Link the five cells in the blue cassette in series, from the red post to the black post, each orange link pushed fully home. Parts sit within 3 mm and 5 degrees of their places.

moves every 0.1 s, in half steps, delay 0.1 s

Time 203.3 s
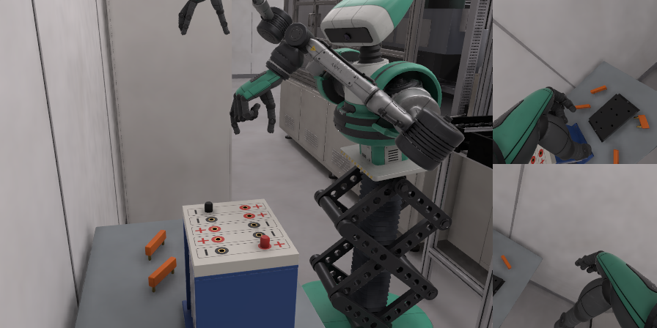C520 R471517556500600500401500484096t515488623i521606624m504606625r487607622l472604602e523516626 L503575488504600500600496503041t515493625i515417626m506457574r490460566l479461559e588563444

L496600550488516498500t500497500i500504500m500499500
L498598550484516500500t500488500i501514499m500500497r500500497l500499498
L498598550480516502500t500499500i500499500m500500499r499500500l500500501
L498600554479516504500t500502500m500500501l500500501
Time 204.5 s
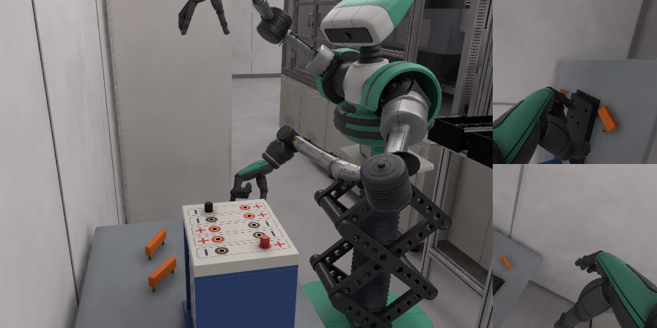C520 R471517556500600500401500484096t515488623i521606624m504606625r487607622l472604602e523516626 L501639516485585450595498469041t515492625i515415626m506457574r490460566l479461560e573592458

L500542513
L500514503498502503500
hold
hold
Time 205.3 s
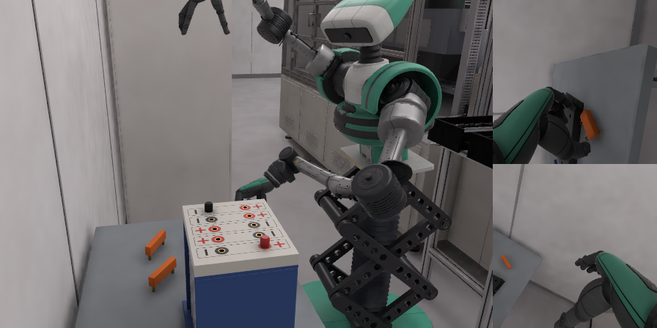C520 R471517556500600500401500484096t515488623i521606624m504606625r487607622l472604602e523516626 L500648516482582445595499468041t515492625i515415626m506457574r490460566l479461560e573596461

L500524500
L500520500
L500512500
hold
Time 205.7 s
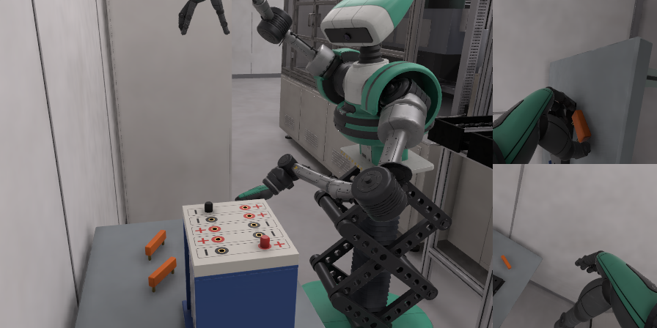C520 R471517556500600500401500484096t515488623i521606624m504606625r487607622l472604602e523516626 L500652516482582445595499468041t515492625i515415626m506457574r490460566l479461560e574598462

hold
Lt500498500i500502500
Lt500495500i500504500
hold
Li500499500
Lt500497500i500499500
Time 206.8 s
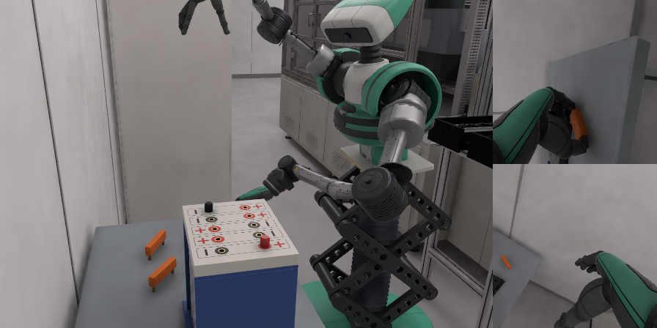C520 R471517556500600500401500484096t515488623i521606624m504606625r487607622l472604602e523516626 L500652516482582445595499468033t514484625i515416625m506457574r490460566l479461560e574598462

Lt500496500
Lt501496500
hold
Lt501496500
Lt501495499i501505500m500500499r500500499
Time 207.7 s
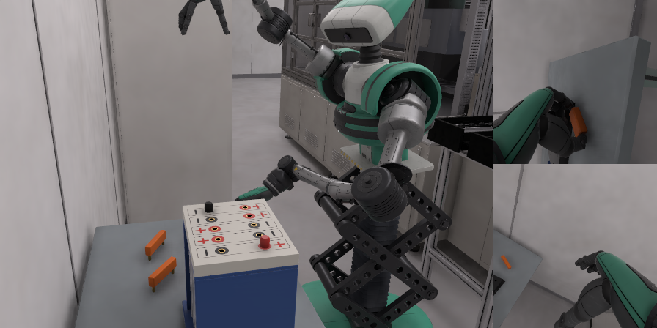C520 R471517556500600500401500484096t515488623i521606624m504606625r487607622l472604602e523516626 L500652516482582445595499468027t515479624i515417625m506457571r490460563l479461557e574598462

Lm500500497r500500497
Lm500500497r500500497l500500498
Lm500500497r500500497l500500498
L500496500
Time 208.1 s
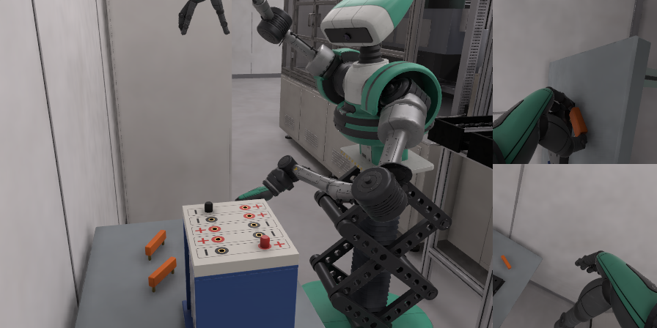C520 R471517556500600500401500484096t515488623i521606624m504606625r487607622l472604602e523516626 L500652516482582445595499468027t515479624i515418625m506456568r490460560l479461554e574598462

L500478500m500500497r500499497l500499498e494488495
L500456500503498500500
L500438497511488496500t501480495m500500497l500499498
L498428493519478495500m500499498r499499499
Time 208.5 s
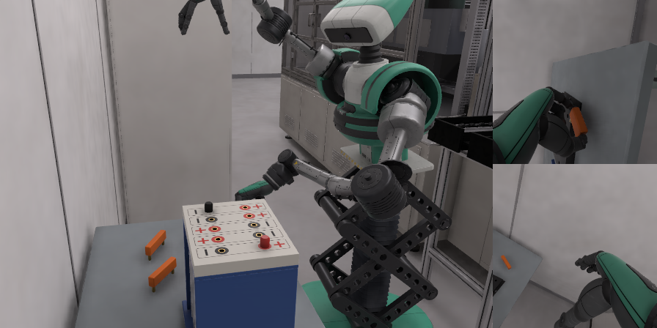C520 R471517556500600500401500484096t515488623i521606624m504606625r487607622l472604602e523516626 L500642516487585449596499474027t515479624i515418625m506456564r490459557l479459552e572595460

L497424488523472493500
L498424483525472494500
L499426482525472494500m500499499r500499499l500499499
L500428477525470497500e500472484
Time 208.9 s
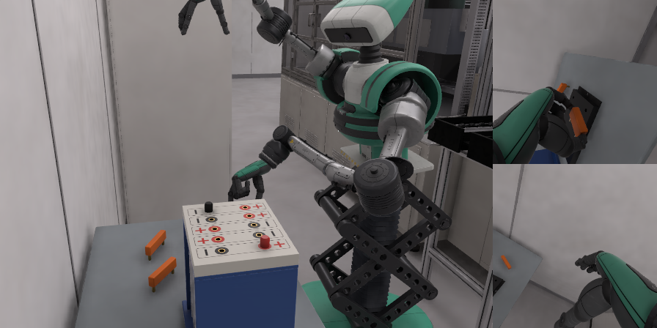C520 R471517556500600500401500484096t515488623i521606624m504606625r487607622l472604602e523516626 L500629514498593462600499491027t515479624i515418625m506455563r490458557l478459551e572591458

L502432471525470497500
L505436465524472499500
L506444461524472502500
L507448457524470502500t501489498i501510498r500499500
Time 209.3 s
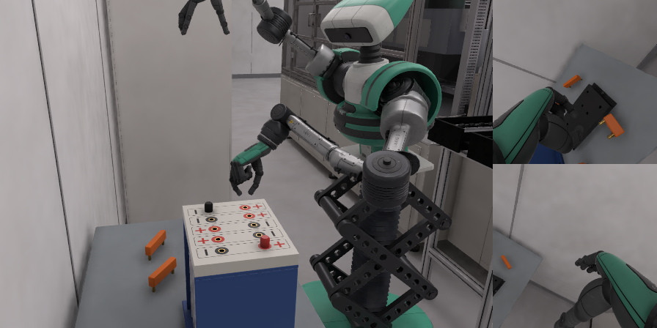C520 R471517556500600500401500484096t515488623i521606624m504606625r487607622l472604602e523516626 L501615507504598481599498513000t516461620i517438623m506455562r490458556l478458551e575585453

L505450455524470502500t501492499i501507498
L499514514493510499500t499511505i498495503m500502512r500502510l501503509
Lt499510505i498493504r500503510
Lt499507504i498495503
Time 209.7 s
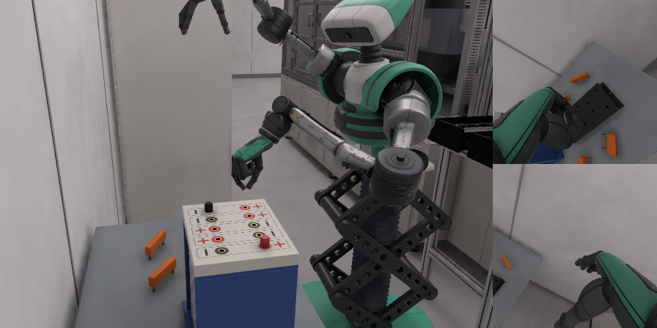C520 R471517556500600500401500484096t515488623i521606624m504606625r487607622l472604602e523516626 L502615507505598483599498514002t516464623i516437625m506457571r490459563l479461557e576585453

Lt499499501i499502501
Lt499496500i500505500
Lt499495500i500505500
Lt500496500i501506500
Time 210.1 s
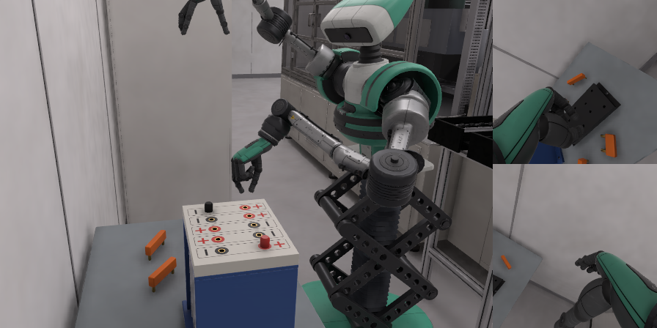C520 R471517556500600500401500484096t515488623i521606624m504606625r487607622l472604602e523516626 L501614507505598483599498514000t515462624i515440626m506457574r490460566l479461560e576585453

Lt500496500i500505500
Lt500496500i500505500
L501512508497504500500t500509500i499495500
L500532523490512500500t500516500i499488499
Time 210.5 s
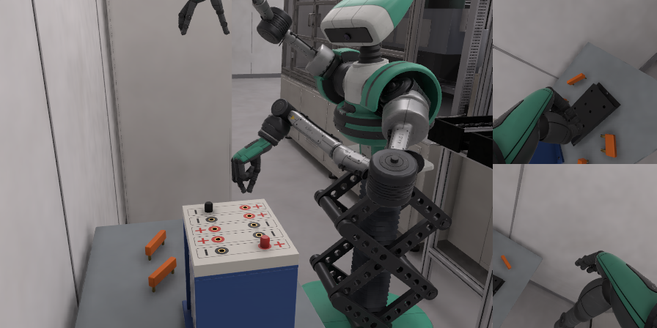C520 R471517556500600500401500484096t515488623i521606624m504606625r487607622l472604602e523516626 L501615507504598482599498513000t515459624i516444626m506457574r490460566l479461560e576585453

L500550528484520498500t500521500i499482500
L504558524481524498500t500520500i499481500
L511558512480526499500t500519500i500481500
L516552502480526502500t500518500i500483500
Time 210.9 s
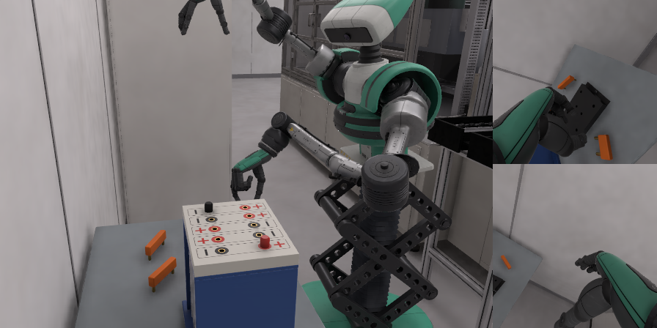C520 R471517556500600500401500484096t515488623i521606624m504606625r487607622l472604602e523516626 L502627511502595468600497497029t515484625i515422626m506457574r490460566l479461560e575589456

L519546495481526505500
L520544488481528505500
L521544483481528505500
L523540478482526506500
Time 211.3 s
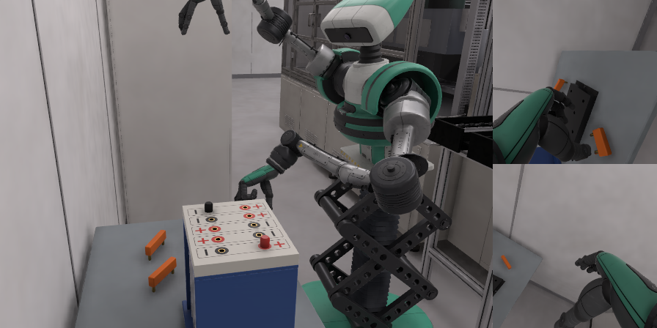C520 R471517556500600500401500484096t515488623i521606624m504606625r487607622l472604602e523516626 L506636509491589456597499477047t515496624i515411626m506457574r490460566l479461560e581589453

L526538474481526508500
L525538472483526509500
L520530478488520506500
hold
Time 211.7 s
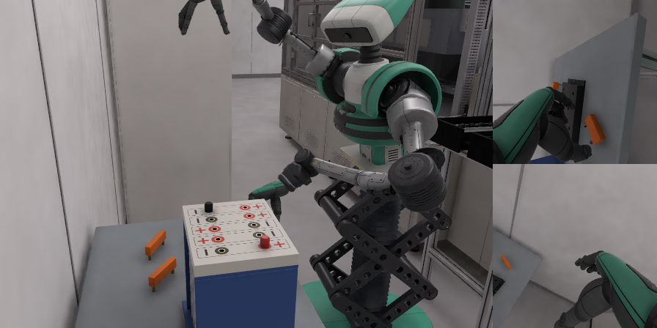C520 R471517556500600500401500484096t515488623i521606624m504606625r487607622l472604602e523516626 L510644503477582448592500460047t515496624i515411626m506457574r490460566l479461560e590585449

L501502498499502502500
L500500500
hold
hold
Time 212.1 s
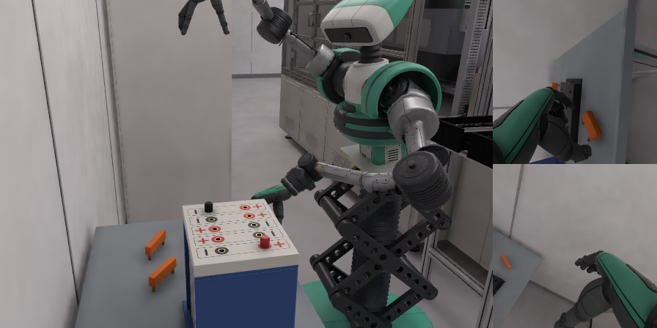C520 R471517556500600500401500484096t515488623i521606624m504606625r487607622l472604602e523516626 L510644503476582448591500459047t515496624i515411626m506457574r490460566l479461560e591585449

L502508497
L505518497501498498500
L504524498e496502502
L501522498
L498522499
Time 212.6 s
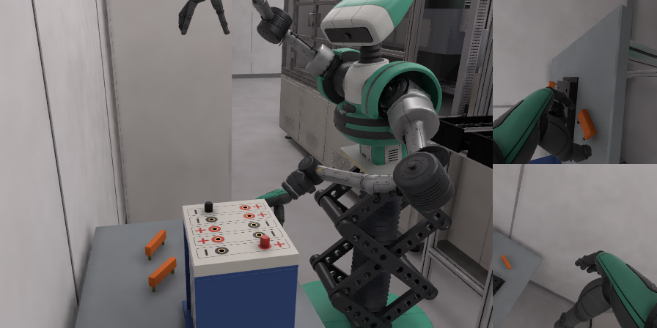C520 R471517556500600500401500484096t515488623i521606624m504606625r487607622l472604602e523516626 L511648502477582448592500460047t515496624i515411626m506457574r490460566l479461560e590585449

L503522500
L502512501
L502504501
hold
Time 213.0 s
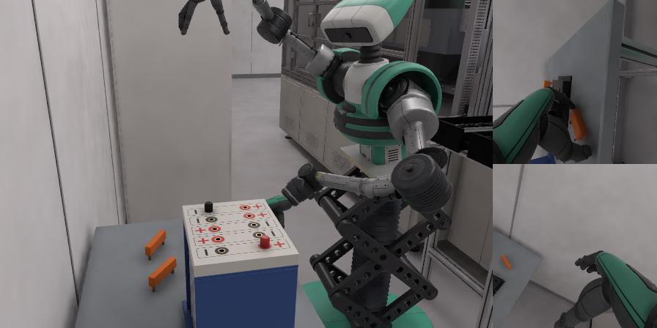C520 R471517556500600500401500484096t515488623i521606624m504606625r487607622l472604602e523516626 L511652502477582448592500460047t515496624i515411626m506457574r490460566l479461560e590586450

hold
L500498500t500498500i500501500
Lt500496500i500503500
Lt500496500
Lt500496500i500504500
L500500500t500496500i500504500
Lt500496500i500504500
Lt500496500i500504500
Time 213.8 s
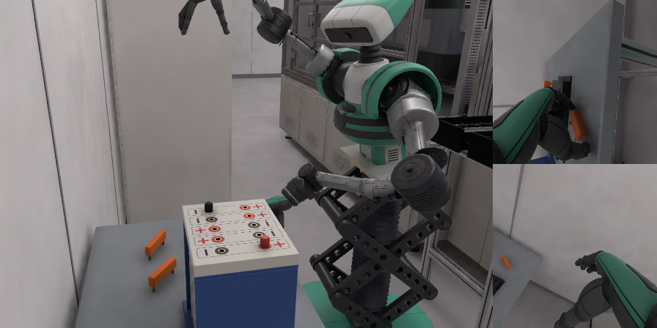C520 R471517556500600500401500484096t515488623i521606624m504606625r487607622l472604602e523516626 L511652502477582448592500460038t515489624i515417626m506457574r490460566l479461560e590586450

Lt500496500i500504500
Li500504500
Lt500497500i500505500
Lt500497500i500505500
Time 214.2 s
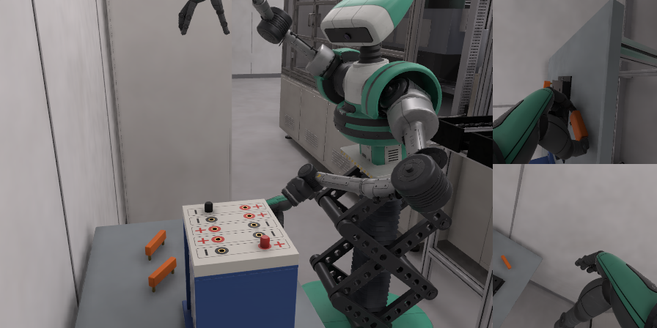C520 R471517556500600500401500484096t515488623i521606624m504606625r487607622l472604602e523516626 L511652502477582448592500460032t515487624i515422626m506457574r490460566l479461560e590586450

Lt500501500i500500499
Lt501493499i501507499m500500499r500500499l500500499
Lt501485498i501514498m500500497r500500497l500500498
Lt502479496i502520496l501500497
Lt501480497m500500497r500500497
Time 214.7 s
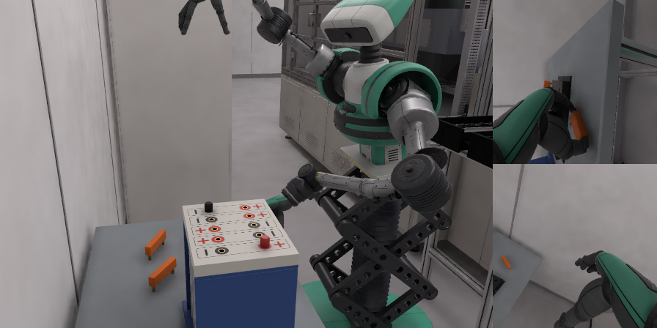C520 R471517556500600500401500484096t515488623i521606624m504606625r487607622l472604602e523516626 L511652502477582448592500460030t515485624i515423625m506457572r490460563l479461557e590586450

Lt501479497i502521496m500500497r500500497l501499497
Lt501479496m500500497
Lm500500497r500500497l500500498
L500496500m500500497r500500497l500500498
L500480500
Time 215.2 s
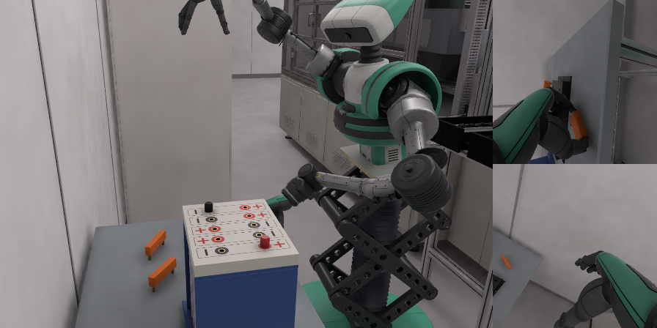C520 R471517556500600500401500484096t515488623i521606624m504606625r487607622l472604602e523516626 L511652502477582448592500460030t515484624i515423625m506456568r490460560l479461555e590586450

L500460500500498500500m500500497r500499497l500499498
L496446499505488494500
L490440497512478489500m500500497l500499498
L488440496514472488500
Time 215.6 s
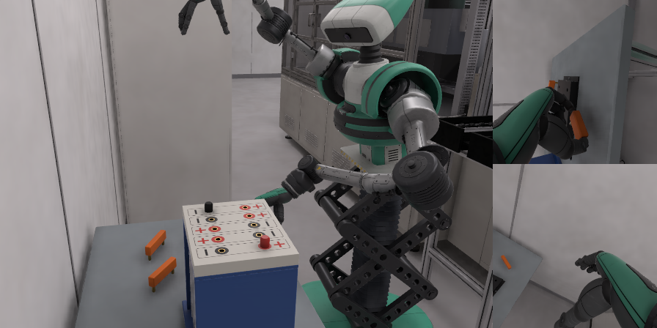C520 R471517556500600500401500484096t515488623i521606624m504606625r487607622l472604602e523516626 L511643502483584449594498466030t515484624i515423625m506456565r490459557l479460552e589584449

L489442491516468490500m500499498r499499499l500499499
L490444487517468488500
L488444483519470489500
L488446480519470492500m500499500r500498499l500499500
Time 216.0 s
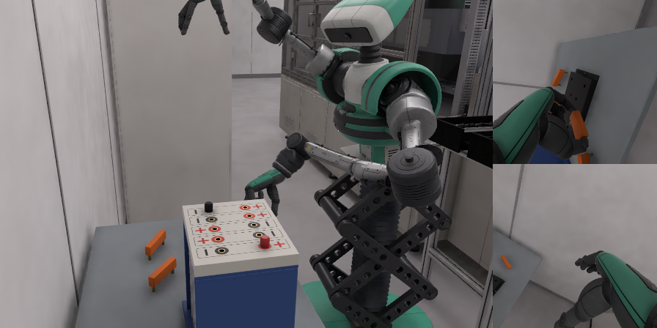C520 R471517556500600500401500484096t515488623i521606624m504606625r487607622l472604602e523516626 L509631500501591458599493487030t515484624i515423625m506456563r490458556l478459551e585581449

L488448480518468494500
L488450480518468494500e487482497
L488450480519468495500
L487452477520468498500
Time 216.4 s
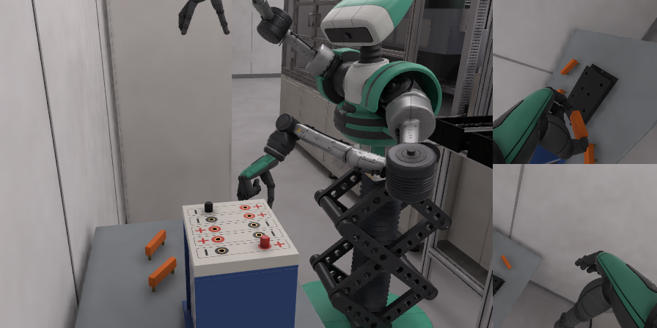C520 R471517556500600500401500484096t515488623i521606624m504606625r487607622l472604602e523516626 L507619496514596476599488512030t515484624i515423625m506455563r490457556l478458551e583578448

L487454474520468498500
L487454472520468501500
L488456470519468502500
L490458471520468503500
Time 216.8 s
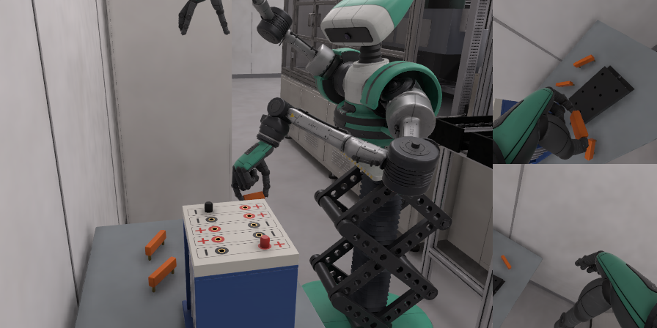C520 R471517556500600500401500484096t515488623i521606624m504606625r487607622l472604602e523516626 L504610491518598494593485533030t515484624i515423625m506455563r490457556l478458551e583575448

L490460471519468505500
L491460470518466507500
L495460468518466507500
L496462466518468509500
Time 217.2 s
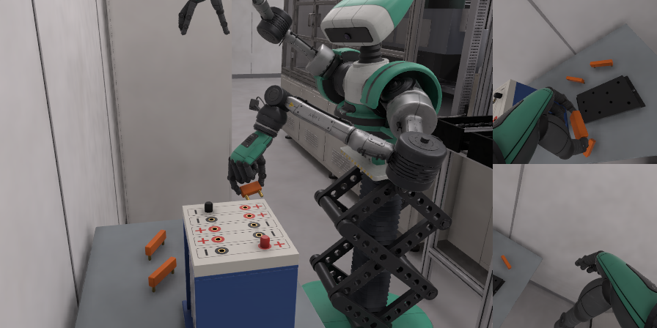C520 R471517556500600500401500484096t515488623i521606624m504606625r487607622l472604602e523516626 L502601485513598512583483553030t515484624i515423625m506455563r490457556l478458551e586572446

L496464463517468511500
L497464462516468512500
L497462462516468512500
L497464462514466514500
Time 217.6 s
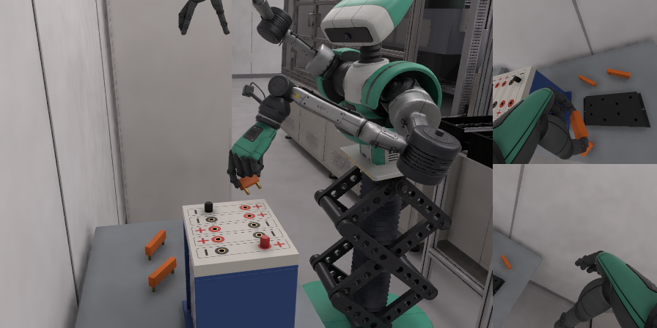C520 R471517556500600500401500484096t515488623i521606624m504606625r487607622l472604602e523516626 L501594478500597526570482569030t515484624i515423625m506455563r490457556l478458551e592567444

L497464462513466516500
L500466459510468516500
L499468456510468516500
L498468455511466519500t500479496
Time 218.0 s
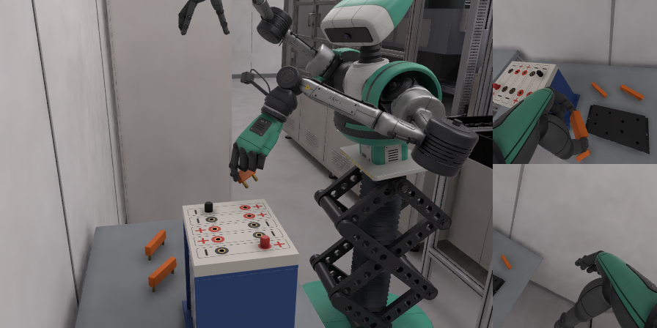C520 R471517556500600500401500484096t515488623i521606624m504606625r487607622l472604602e523516626 L499586469481593532553482583030t515484624i515423625m506455563r490457556l478458551e598562443

L499468456508468519500
L501472454505468519500
L502474453504468521500
L506476451503468522500
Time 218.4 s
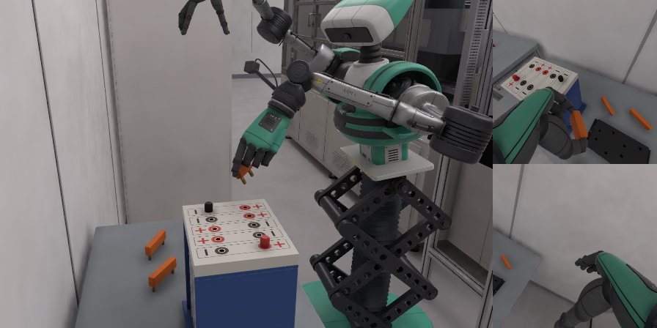C520 R471517556500600500401500484096t515488623i521606624m504606625r487607622l472604602e523516626 L498580459460587530534484593030t514484624i515423625m506455563r490457556l478458551e606555443

L508476448503468522500
L510478446500468523500e537468509
L510484446498470522500e532478508
L509486443495470522500e527480508
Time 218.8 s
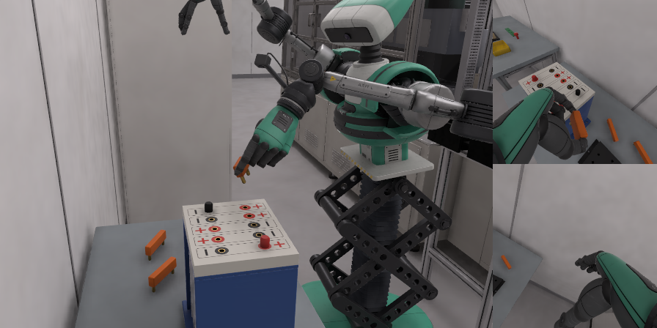C520 R471517556500600500401500484096t515488623i521606624m504606625r487607622l472604602e523516626 L499576449443579520517488598030t514484624i515423625m506455563r490457556l478458551e614548445

L509486438494470523500e524478509
L511492435493470522500e521478509
L515494433491470521500e519482508
L521506432489472520500
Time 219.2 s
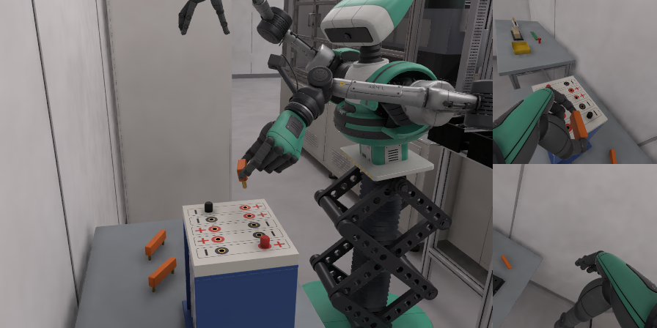C520 R471517556500600500401500484096t515488623i521606624m504606625r487607622l472604602e523516626 L501573432427568500494494600030t513484624i515423625m506455563r490457556l478458551e619543447

L522514433488474518500
L520528449489478514500
L512534469491484511500
L507536485495490506500t503480496
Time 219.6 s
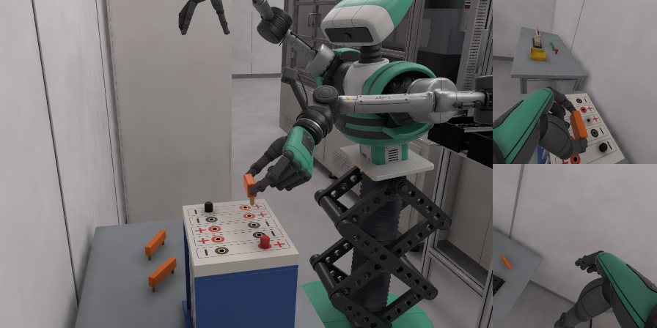C520 R471517556500600500401500484096t515488623i521606624m504606625r487607622l472604602e523516626 L504578420421558483479499598030t513484624i515423625m506455563r490457556l478458551e621542448

L501532496498496503500
L500518500
hold
hold
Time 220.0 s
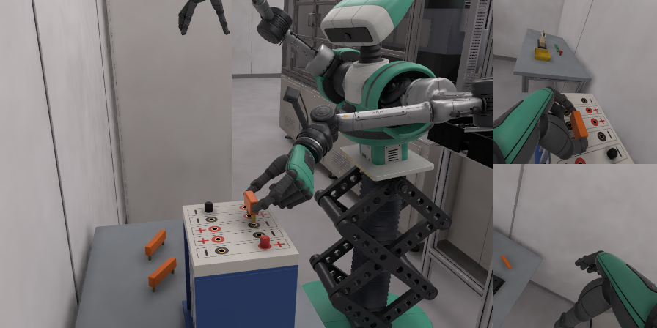C520 R471517556500600500401500484096t515488623i521606624m504606625r487607622l472604602e523516626 L504583420420557481477500597030t515484624i515423625m506455563r490457556l478458551e620543447

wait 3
L502500501
L503502500
L503504500
L502504501500498500500
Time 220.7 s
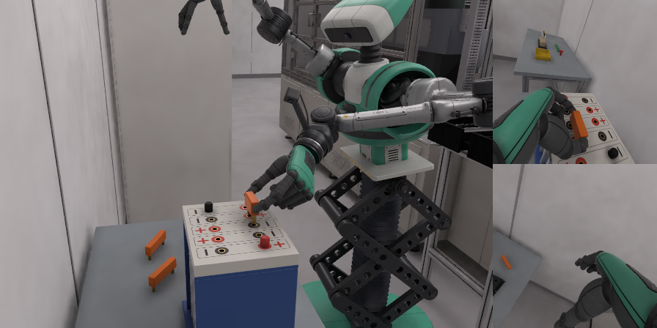C520 R471517556500600500401500484096t515488623i521606624m504606625r487607622l472604602e523516626 L505583420420557481477500597030t515484624i515423625m506455563r490457556l478458551e620542447

L502502501
hold
L501500498
L502502501
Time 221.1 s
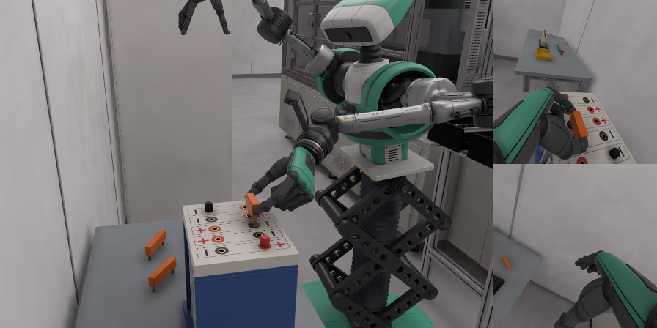C520 R471517556500600500401500484096t515488623i521606624m504606625r487607622l472604602e523516626 L505584420420557481476500597030t515484624i515423625m506455563r490457556l478458551e620543447

L502504501
L502504501
L502506501
L502508501
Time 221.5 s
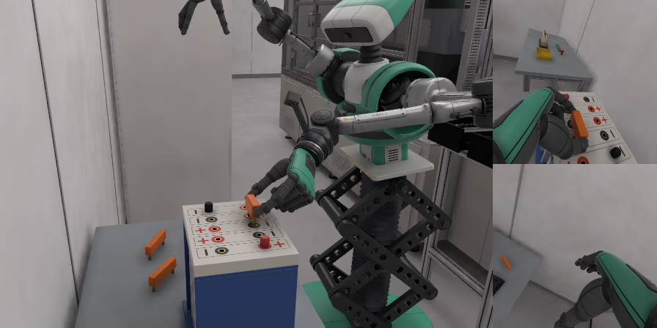C520 R471517556500600500401500484096t515488623i521606624m504606625r487607622l472604602e523516626 L505585420420557480476500597030t515484624i515423625m506455563r490457556l478458551e620543447

L500510500
L500510500
L500510500
L500508500
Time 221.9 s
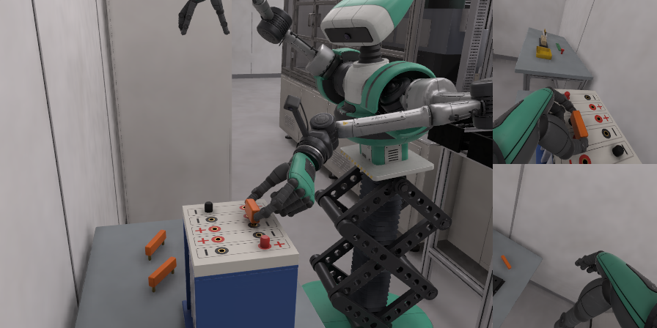C520 R471517556500600500401500484096t515488623i521606624m504606625r487607622l472604602e523516626 L505587420420557481476500597030t515484624i515423625m506455563r490457556l478458551e620543447

L500508500
L500506500
L500506500
L502508501t500480496
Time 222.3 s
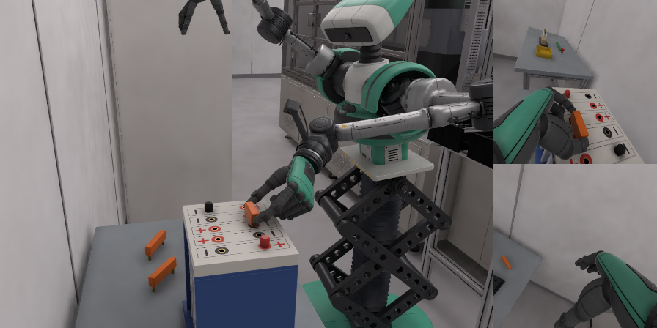C520 R471517556500600500401500484096t515488623i521606624m504606625r487607622l472604602e523516626 L505588420420557480476500597030t516484624i515423625m506455563r490457556l478458551e619544447

L500500500
hold
hold
hold
hold
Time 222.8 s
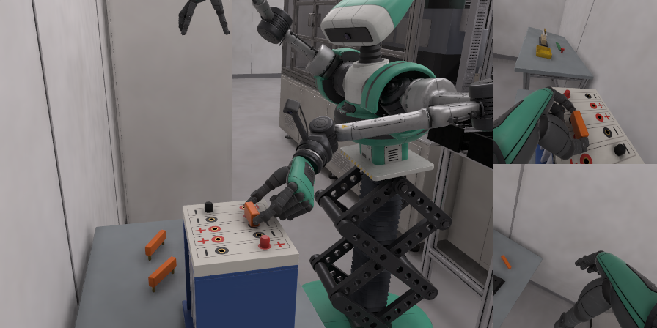C520 R471517556500600500401500484096t515488623i521606624m504606625r487607622l472604602e523516626 L505588420420557481476500597032t516486624i515422626m506455563r490457556l478458551e619544447

Lt498480496
Lt498481497
Lt499491499i501510499
Lt501500500i501500500
Lt500501500i500499500
Lt500501500i500498500
Lt500502500i500498500
Lt500503500i500497500
Lt500509500i500492500m500501505r500501502l500500502
Lt499507500m500502507r500502506l501502505
Lm500502507r500502504l501504505
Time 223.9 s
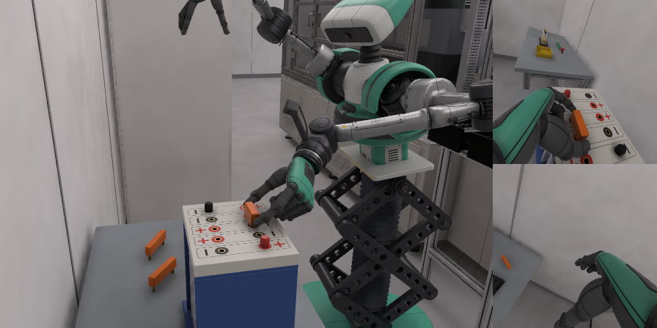C520 R471517556500600500401500484096t515488623i521606624m504606625r487607622l472604602e523516626 L505588420420557481476500597044t516494624i515413626m506456568r490458559l478459554e619544447

Lt499501500m500500506r500501507l501502505
L502488501m500500504r500501505l500500503
L502472504m500500503r500501505l500499503
L502456504502502494500m500500502r500500502l500500502
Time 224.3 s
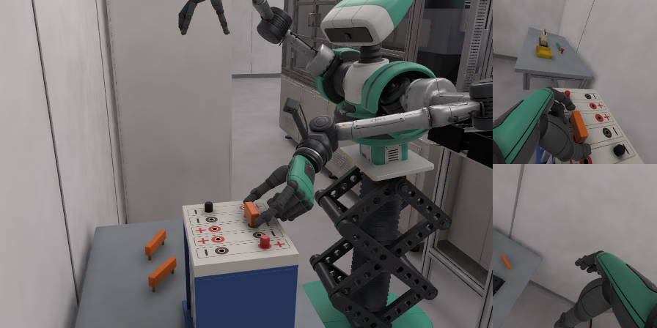C520 R471517556500600500401500484096t515488623i521606624m504606625r487607622l472604602e523516626 L505586420420557481476500597045t515494624i515413626m506457573r490460565l478460558e620543447

L502444501507504488500r500500501
L508436509512506482500
L521436525516508474500
L530452542515510471500
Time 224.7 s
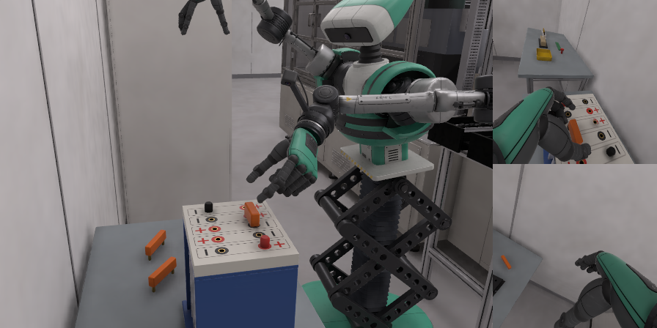C520 R471517556500600500401500484096t515488623i521606624m504606625r487607622l472604602e523516626 L508574423428569488480495598045t515494624i515413626m506456574r490460566l478461559e622541448

L535474556517512470500
L534494563515514468500
L531510563512514469500
L523524562512516469500
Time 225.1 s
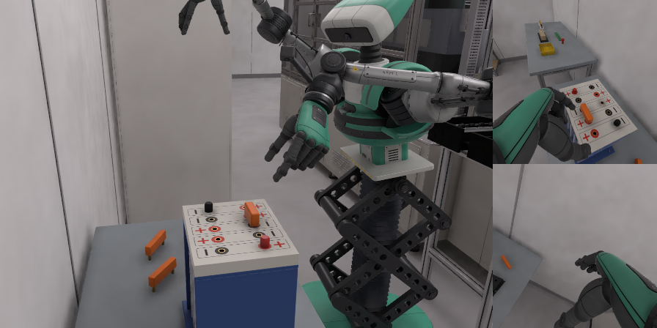C520 R471517556500600500401500484096t515488623i521606624m504606625r487607622l472604602e523516626 L516572438447585504488488599045t515494624i515413626m506456574r490460566l478461559e623539449

L514534562511518470500
L511542563509520469500
L511548563507522469500
L507554562504524470500
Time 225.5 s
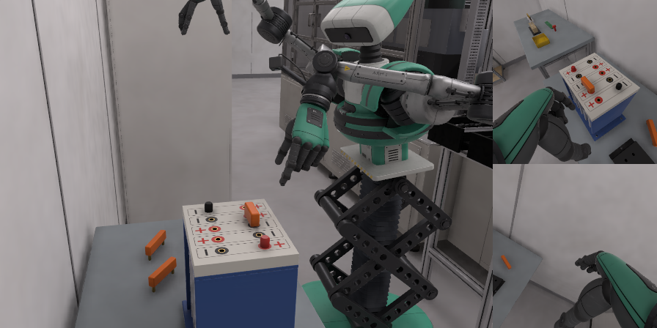C520 R471517556500600500401500484096t515488623i521606624m504606625r487607622l472604602e523516626 L520582451468594515500484599045t515494624i515413626m506456574r490460566l478461559e618543446

L507564562501524473500
L505572561498526473500
L503576554496528476500
L500582551493528479500
